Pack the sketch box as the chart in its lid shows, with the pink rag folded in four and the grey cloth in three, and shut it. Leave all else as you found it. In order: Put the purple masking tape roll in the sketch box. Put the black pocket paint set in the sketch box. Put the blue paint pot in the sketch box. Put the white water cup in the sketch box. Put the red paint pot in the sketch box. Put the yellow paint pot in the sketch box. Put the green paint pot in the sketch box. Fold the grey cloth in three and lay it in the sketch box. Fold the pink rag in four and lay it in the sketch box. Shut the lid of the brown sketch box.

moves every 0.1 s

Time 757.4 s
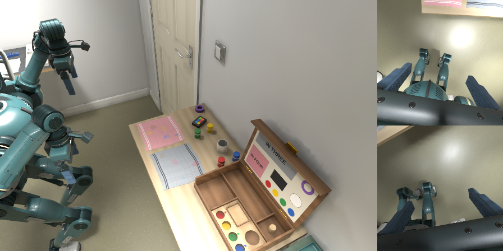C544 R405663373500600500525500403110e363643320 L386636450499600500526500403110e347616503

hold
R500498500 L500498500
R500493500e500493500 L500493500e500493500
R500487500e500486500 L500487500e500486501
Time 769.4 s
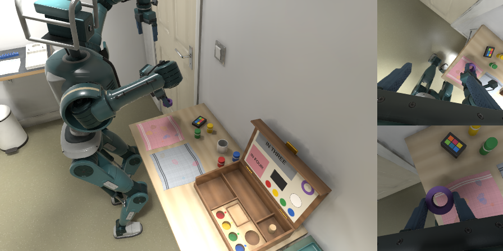C544 R472703507537592510526499403049e481618441 L447633553500600499572499431110e387603592

B500493500
B501486500
B502479500
B503473500
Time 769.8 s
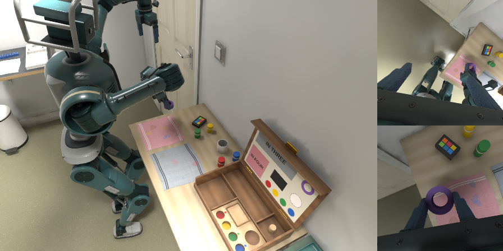C544 R474703501537592509526499403049e483618436 L449633547500600499572499431110e389603587

B503469500
B503467501
B503467501
B503468500
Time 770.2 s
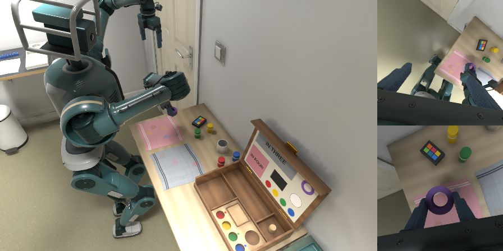C544 R479703487537592510526500404049e488618423 L454633533500600499573499431110e394603574

B502471500
B502475500
B501481500
B501489500
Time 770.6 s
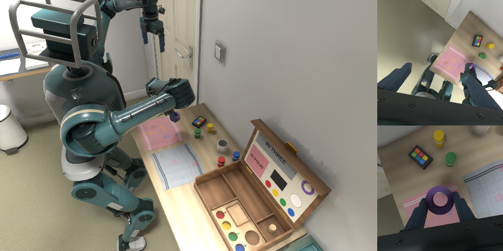C544 R483703478537592510526500404049e492618413 L458633524500600500572500431110e398603564

B501496500
hold
hold
hold
hold
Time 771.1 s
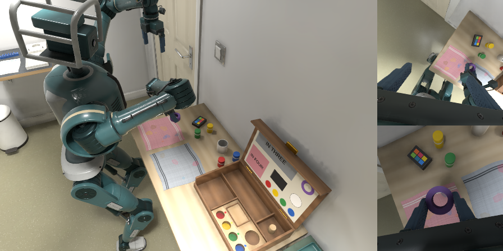C544 R483703478537592510526499403049e492618412 L458633524500600499572499431110e398603563

hold
R501499500
R503493496
R507487491
R516487479500502500500
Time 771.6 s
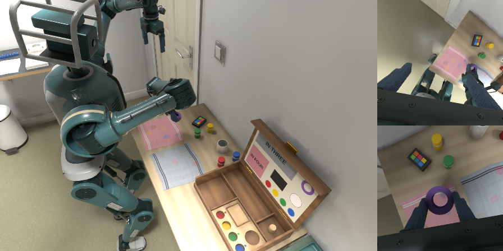C544 R484700476537592510526500404049e493616409 L458633524500600499572499431110e398603563

R525491467500504500500
R531495458500505500500
R532497454500505500500
R533499453500506500500
